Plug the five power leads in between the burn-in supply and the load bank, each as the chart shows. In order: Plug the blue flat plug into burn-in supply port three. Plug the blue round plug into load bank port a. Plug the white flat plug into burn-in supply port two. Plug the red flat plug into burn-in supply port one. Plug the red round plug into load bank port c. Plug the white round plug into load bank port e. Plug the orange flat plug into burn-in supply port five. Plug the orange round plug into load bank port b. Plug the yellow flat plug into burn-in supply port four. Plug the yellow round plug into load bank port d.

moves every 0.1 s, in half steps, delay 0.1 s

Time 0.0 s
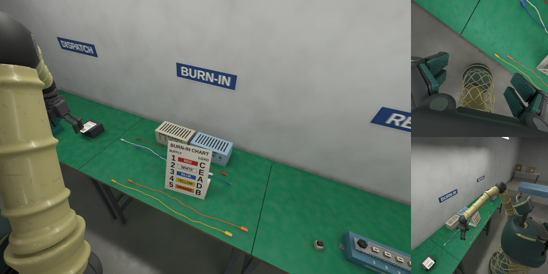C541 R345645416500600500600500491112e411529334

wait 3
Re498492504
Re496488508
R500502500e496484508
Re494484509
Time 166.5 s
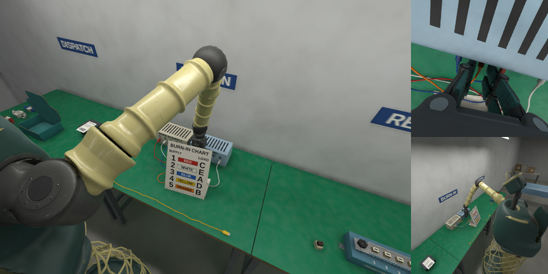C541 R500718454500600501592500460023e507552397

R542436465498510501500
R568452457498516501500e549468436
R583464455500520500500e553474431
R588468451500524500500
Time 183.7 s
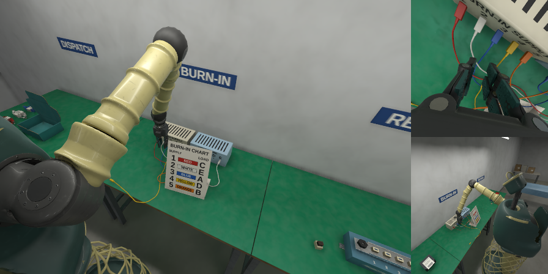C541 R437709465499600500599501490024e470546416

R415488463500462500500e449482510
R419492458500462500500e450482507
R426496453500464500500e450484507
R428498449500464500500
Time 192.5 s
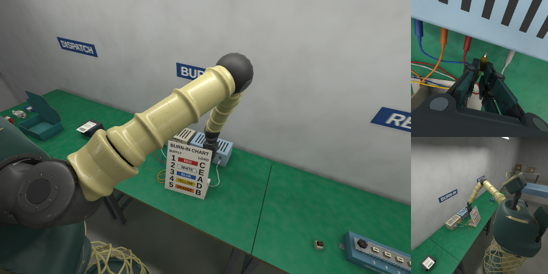C541 R518720442500600500592500460011e524557382

R505516497
R500504500
hold
hold
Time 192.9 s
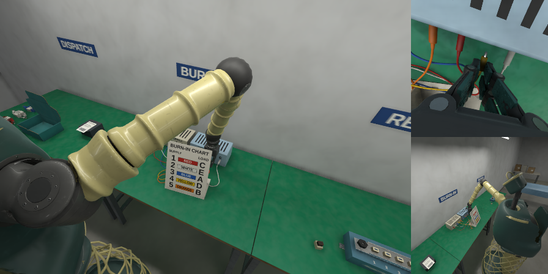C541 R519722441500600500592500460011e524559383

hold
hold
R499502506
R501506512501500502500
R502508513
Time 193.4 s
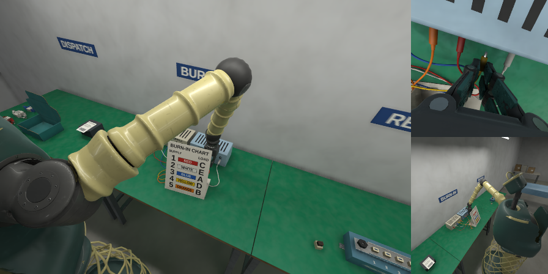C541 R519723443500600500592500460011e525561383

R502504511
R502500506e503506498
Re505506497
hold
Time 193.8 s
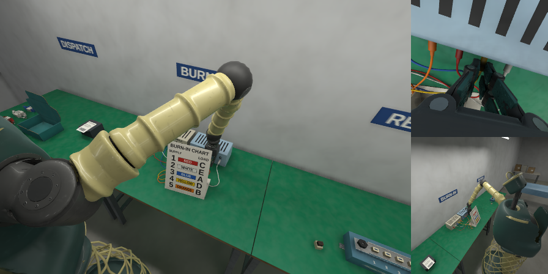C541 R520724444500600500592501460011e525562383

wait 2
R500496500
R503494501
R502496503
R502498506
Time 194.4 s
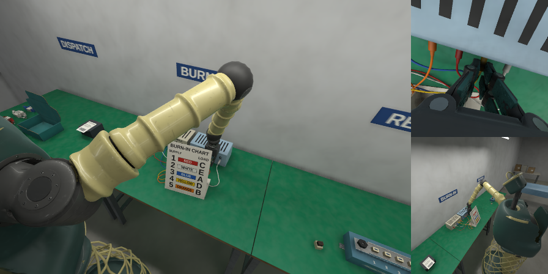C541 R520723444500600500592501460011e526562383

R503500508
R503500508
R503500508
R504500509
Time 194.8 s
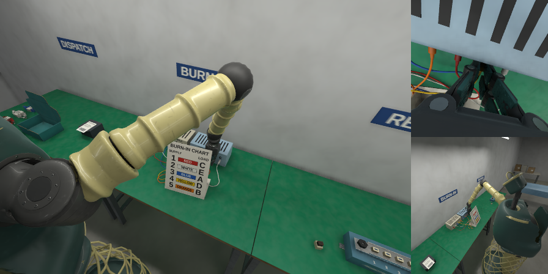C541 R521723446499600500592501460011e526563383

R504500509
R505500511
R506500513
R507498514
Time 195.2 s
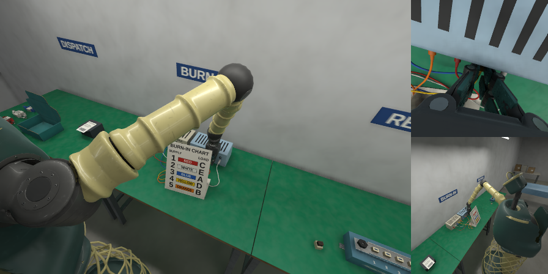C541 R521723446499600500592501460011e526564383

R507500514
R506500513
hold
hold
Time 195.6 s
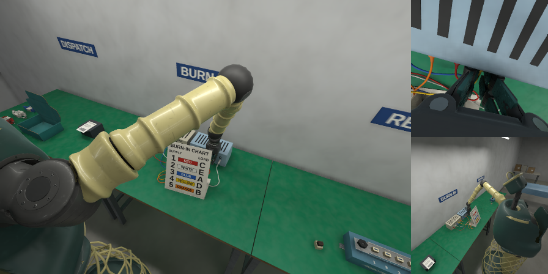C541 R521723447499600499592501460011e526564383

hold
R503498508
R500498500
R499498498
R498498497
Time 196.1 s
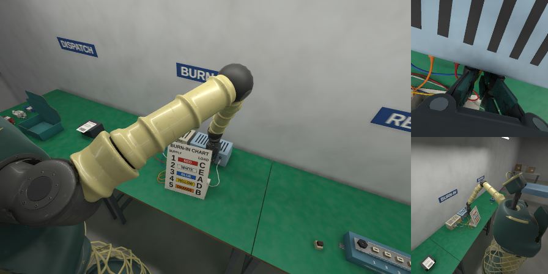C541 R521723447499600500592501460011e526563383

hold
hold
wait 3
R498500497500500500514
R499500498500500500512
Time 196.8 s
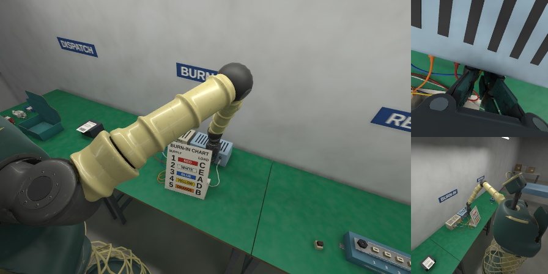C541 R521723447500600500592501460011e526563383

hold
hold
hold
hold
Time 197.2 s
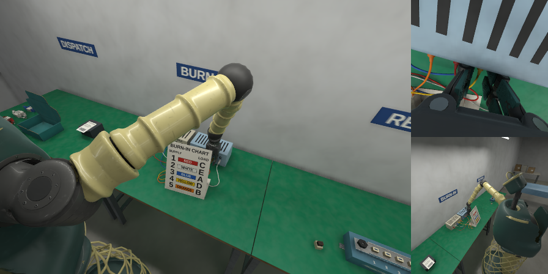C541 R521723447499600500592501460024e526563383

hold
hold
hold
R495488496
R493476493499500498503e498480494
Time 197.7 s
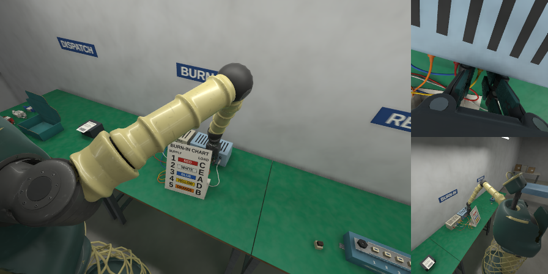C541 R521723447499600500592501460023e526562383

R490462492e496468491
R490452492499500498530e497460485
R483446497e494456484
R474446500500500500540e491458489
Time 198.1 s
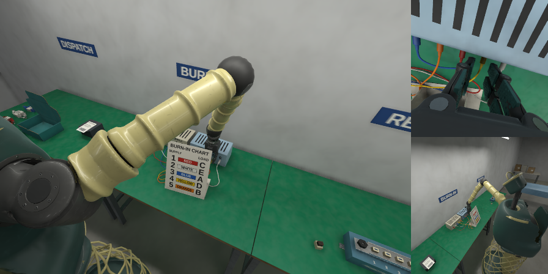C541 R519714445501600500592500460049e525554380

R467454505500500500536e486464497
R467466508500500500540e483472504
R471478507500500500523e486482507
R480486506e491490504
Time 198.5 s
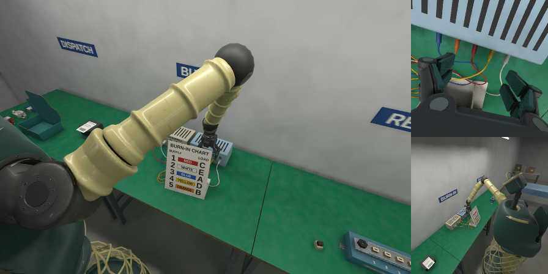C541 R513705447501600501592500460111e522547380

R489494502
hold
hold
hold
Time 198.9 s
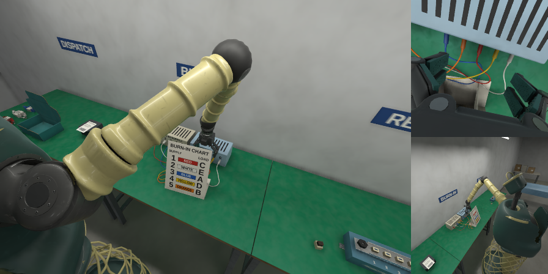C541 R511704447501600501592500460112e521547380

R499482498
R499462498
R496440501
R491426501e504458466
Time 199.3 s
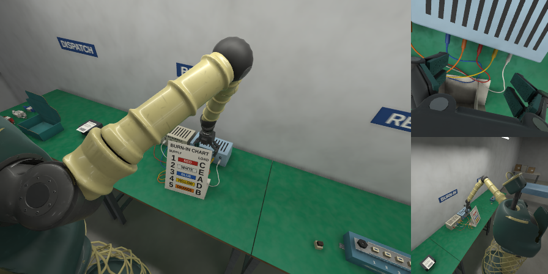C541 R511699447500600501592500460112e521542377

R492412503e506454458
R496406501497500499500e503450455
R497404499e501452451
R497402502
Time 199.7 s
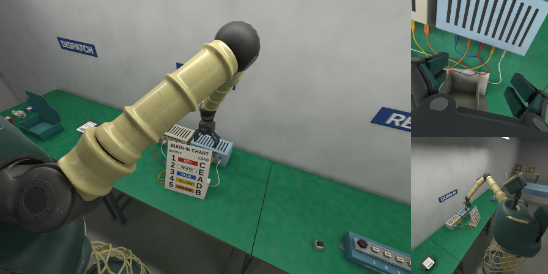C541 R510680447501600500592499460112e522531367

R498400501498500501500
R500400500e502458448
R499414498e503468457
R498430501e498472468
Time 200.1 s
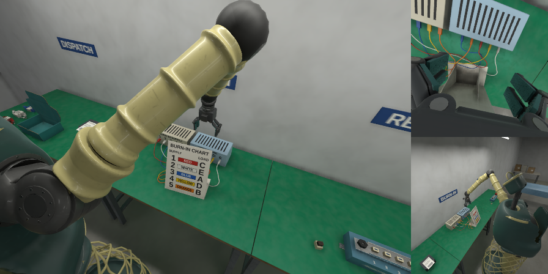C541 R510659447500600500592500460112e522522356

R498448504e496480479
R498464504
R499480503
R500492500
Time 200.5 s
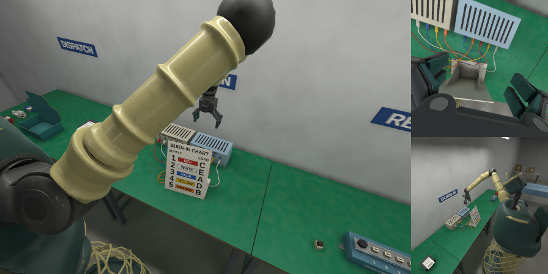C541 R510649448500600500592500460112e521518352

hold
hold
hold
hold
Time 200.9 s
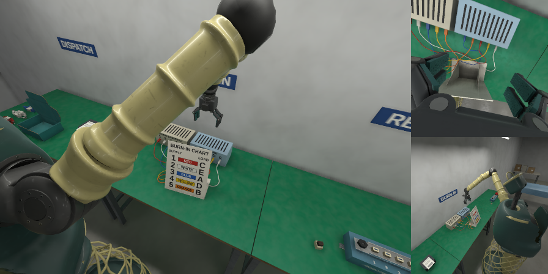C541 R510648448500600500592500460112e521518352

hold
hold
hold
hold
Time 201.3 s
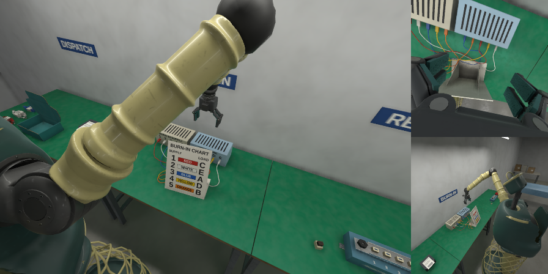C541 R510648448500600500592500460112e521518352

hold
hold
hold
hold
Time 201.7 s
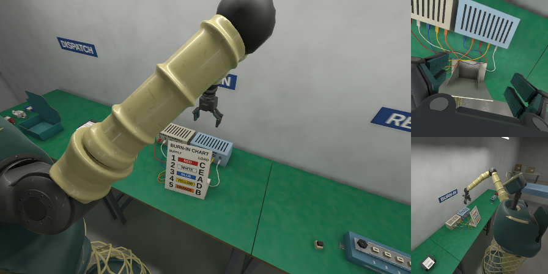C541 R510648448500600500592500460112e521518352

done
